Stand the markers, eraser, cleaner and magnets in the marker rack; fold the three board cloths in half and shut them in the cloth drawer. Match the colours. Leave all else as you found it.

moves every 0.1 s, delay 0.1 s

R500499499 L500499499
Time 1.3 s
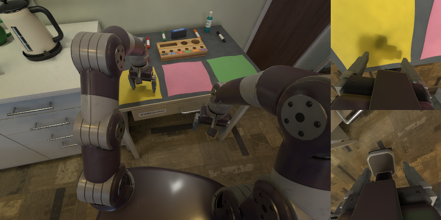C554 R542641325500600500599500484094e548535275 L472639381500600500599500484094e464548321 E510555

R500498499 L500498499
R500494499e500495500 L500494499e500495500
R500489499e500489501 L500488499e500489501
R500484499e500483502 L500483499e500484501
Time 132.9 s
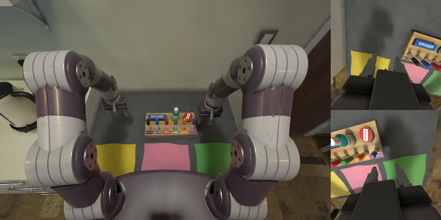C554 R547661349499600503600501499050e547546307 L442659358499600507599500511051e447550307 E500554

B499500500
B493500500
B485500500
B477500500
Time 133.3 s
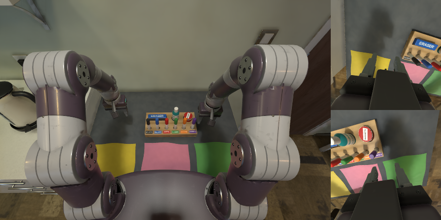C554 R547661348499600503600501499050e547546306 L442659357499600507599500511051e447550306 E500554

B469500500
B461499500
B454499500
B448499500
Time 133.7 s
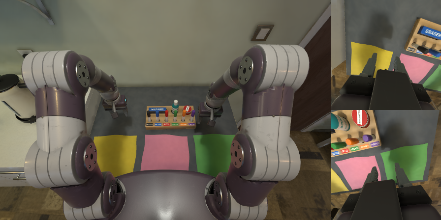C554 R548661348499600503600501499050e548546308 L442659357499600507599500511051e448549308 E500554

B443500500
B438500500
B434499499
B431499499
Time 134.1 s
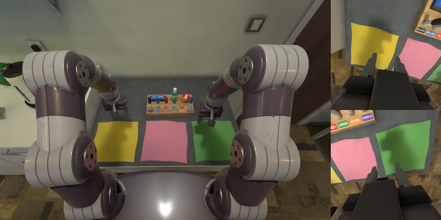C554 R548661348499600503600501499050e547546310 L442659357499600507599500511051e447549310 E500554

B428499500
B428499500
B428499500
B429500500
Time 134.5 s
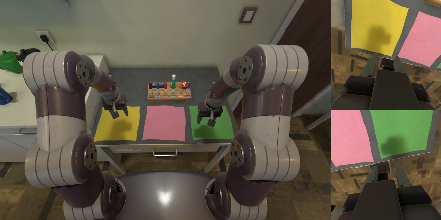C554 R547661349499600503600501499050e547546311 L442659357499600507599500511051e447550311 E500554

B431500500
B434499500
B437499500
B442499500
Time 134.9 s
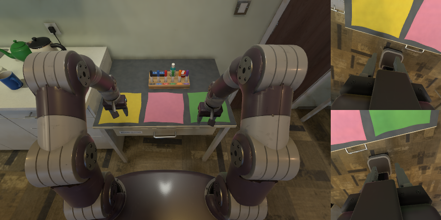C554 R548661349499600504600501499050e548546311 L442659358499600508599500511051e448550311 E500554

B448499500
B454500500
B461500500
B468500499
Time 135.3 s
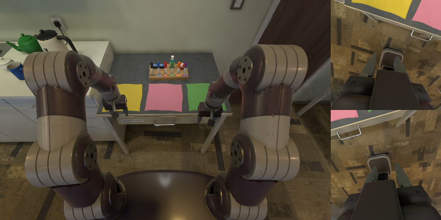C554 R547661349499600504600501499050e547546310 L442659358499600508599500511051e447550310 E500554

B476500500
B485500500
B493499500
hold
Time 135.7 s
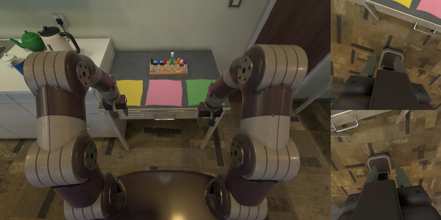C554 R547661349499600504600501499050e547546309 L442659358499600508599500511051e447550309 E500554

hold
hold
hold
hold
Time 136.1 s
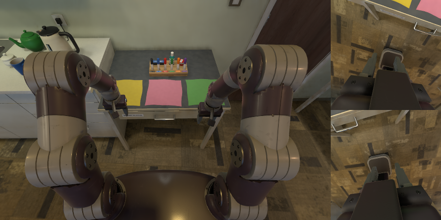C554 R547661348499600503600501499050e547546307 L442659357499600507599500511051e447550307 E500554

R498501500501498500500
R495505503501495499503
R490509506501491498500
R487512508502487497495
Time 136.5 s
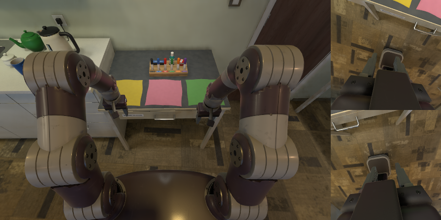C554 R546663350500600504600500504053e547547308 L442659358499600507599500511051e447550307 E500554

R484514509503485497500
R483516509504484497496
R483516509504484497500
R483515510503484497500
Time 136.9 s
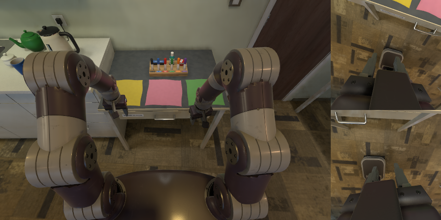C554 R539669354503600509596495526046e542551313 L442659357499600507599500511051e448550307 E500554

R482516510503483496500
R482515510504483496500
R482515510504483497500
R483515510503484497497
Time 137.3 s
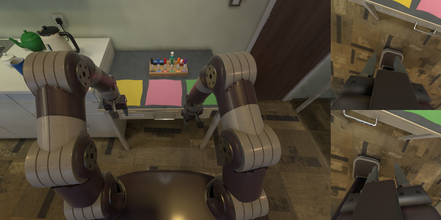C554 R532676358506599514586488549046e536557317 L442659357499600507599500511051e448550307 E500554

R483514511504484497500
R483515510504484497495
R482515510504484497500
R482515510503483497500
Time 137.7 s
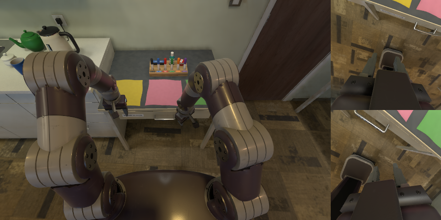C554 R524683363507598520571481567041e530564321 L442659357499600507599500511051e448550307 E500554

R482515510503483497500
R482515511504484497500
R482514511504484497500
R483514510503484497496
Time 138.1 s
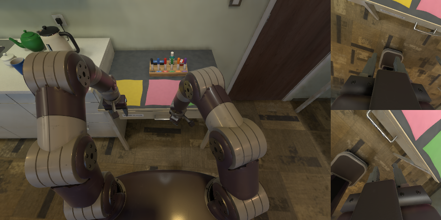C554 R516690368506596526552475582041e525572322 L442659357499600507599500511051e448550307 E500554

R483515510503484497500
R482515511504483497500
R482515510504483497500
R481515510504484497500
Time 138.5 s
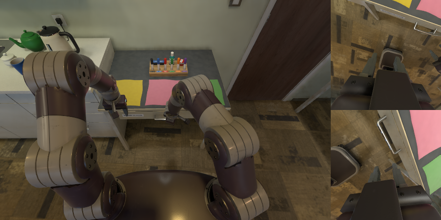C554 R508697373504595531529469591037e520580324 L442659357499600507599500511051e448550307 E500554

R482515510504484496500
R482515510503484497497
R485515511503487498507
R489516512503490498500
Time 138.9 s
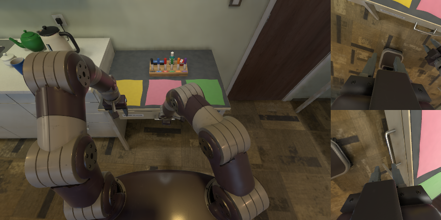C554 R500704377500593536505464593034e516589325 L442659357499600508599500511051e448550307 E500554

R495517513
R499518515501498500500
R500517514
R501515513
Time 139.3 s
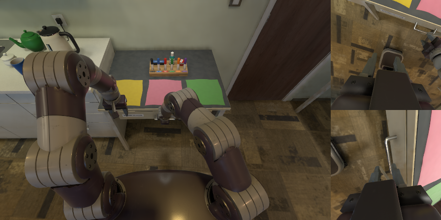C554 R498713383500593537498463593034e514598328 L442659357499600508599500511051e448550307 E500554

R501510509
R501506506
R501502503
hold
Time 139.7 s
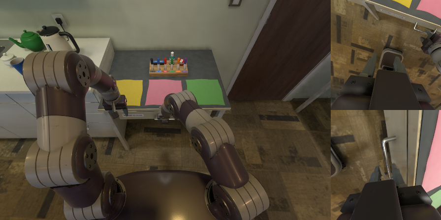C554 R498717386499593537498463593034e514604331 L442659357499600507599500511051e448550307 E500554

hold
hold
hold
hold
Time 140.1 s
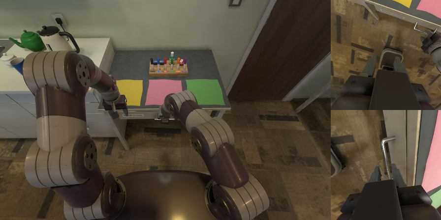C554 R498717387499593538498462593034e514605331 L442659357499600507599500511051e448550307 E500554

R501499499
hold
hold
R501501500
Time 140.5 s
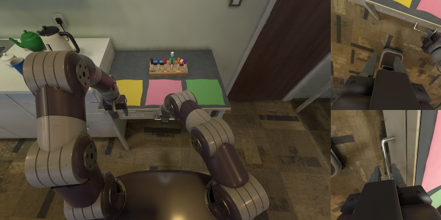C554 R498717387499593538498462593034e514605331 L442659357499600507599500511051e448550307 E500554

R501505501500500500503
R501510504
R500513506500499500493
R500515506
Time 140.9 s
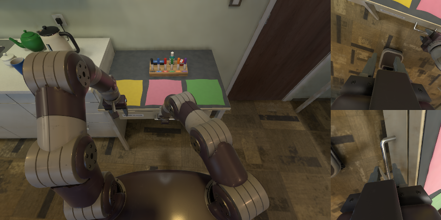C554 R498720388499593537498463593037e514607332 L442659357499600507599500511051e448550307 E500554

R500514506
R501510504
R501506502
R501502501
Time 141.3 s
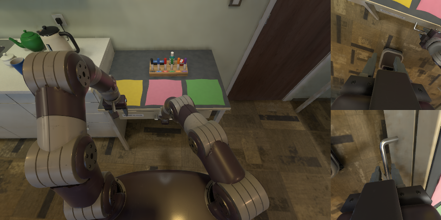C554 R498726390499593537498463593030e514614334 L442659357499600507599500511051e448550307 E500554

hold
hold
R501499499500500501470
hold
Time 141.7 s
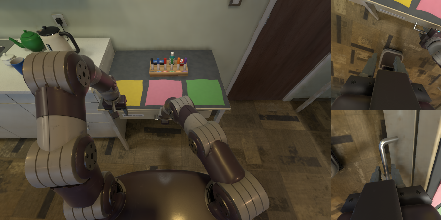C554 R498727391499593537497463593030e514615334 L442659357499600507599500511051e448550307 E500554

hold
hold
hold
hold
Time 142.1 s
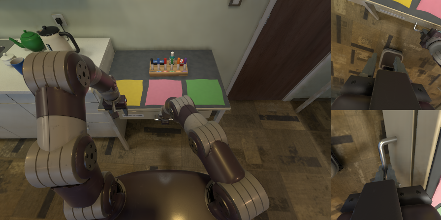C554 R498726391499593537497463593012e515615334 L442659357499600507599500511051e448550307 E500554

hold
hold
R501500498500501500500
hold
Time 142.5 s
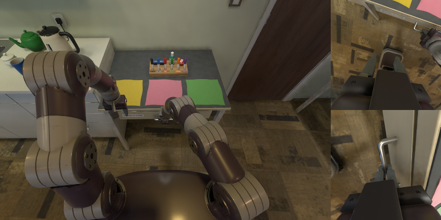C554 R498726391499593537497463593012e515615334 L442659357499600507599500511051e448550307 E500554

hold
hold
R501500497
R501500495
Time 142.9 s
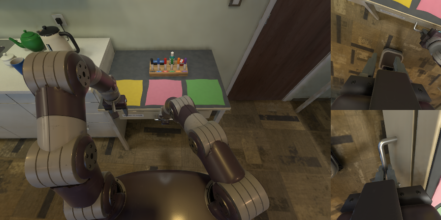C554 R498726391499593537497463593012e515615334 L442659357499600507599500511051e448550307 E500554

R501500492
R501500488
R501500482
R501500478
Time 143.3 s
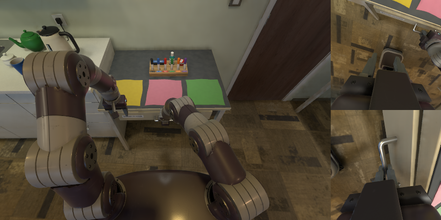C554 R498726388498593538497462593012e515614332 L442659357499600507599500511051e448550306 E500554

R501500473
R500500470
R500500469
R500500470
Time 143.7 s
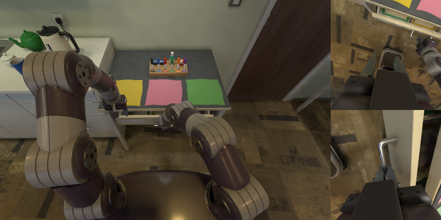C554 R498726377499593538497462593012e515612325 L442659357499600507599500511051e448549306 E500554

R500500470
R500500470
R500500470
R500500471
